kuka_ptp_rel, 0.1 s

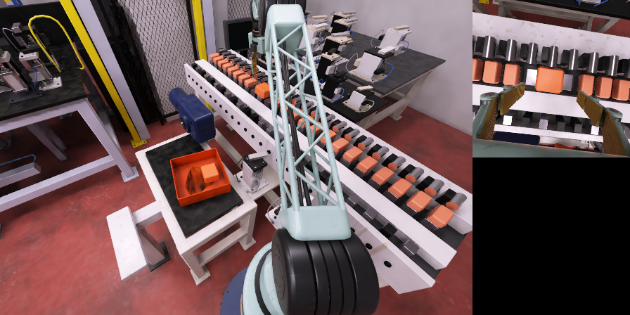R joints 33 64 44 -9 69 -119, 915 -635 1002, -2 -16 -99, -100 2 2, 139. Torso joints 155. Base. Camera 44 165 1582, 54 -38 -75, -57 -82 0

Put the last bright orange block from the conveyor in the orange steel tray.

PTP_REL {A1 0.14, A2 0.66, A3 -1.07, A4 0.05, A5 0.39, A6 -0.22}
